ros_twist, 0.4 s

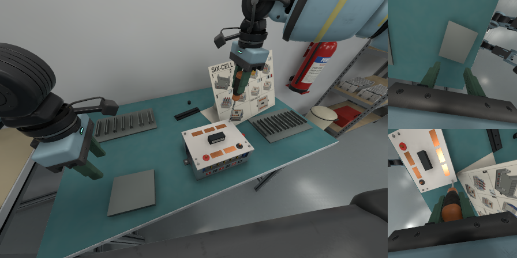R 560 -220 256, -1 1 -100, 99 12 -1, 29. L 371 195 193, -1 0 -100, -98 -21 1, 52. Base. Head -9 47. Camera 185 -12 478, 67 -10 -73, -15 -99 0

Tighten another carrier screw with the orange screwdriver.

right_twist: {linear: {x: -0.005, y: -0.002, z: 0.000}, angular: {x: 0.00, y: 0.00, z: 2.16}}
right_gripper: {position: 0.000}
left_twist: {linear: {x: 0.000, y: 0.000, z: 0.000}, angular: {x: 0.00, y: 0.00, z: 0.00}}
left_gripper: {position: 0.052}
cmd_vel: {linear: {x: 0.000, y: 0.000}, angular: {z: 0.000}}
head: {pan: 0.00, tilt: 0.00}
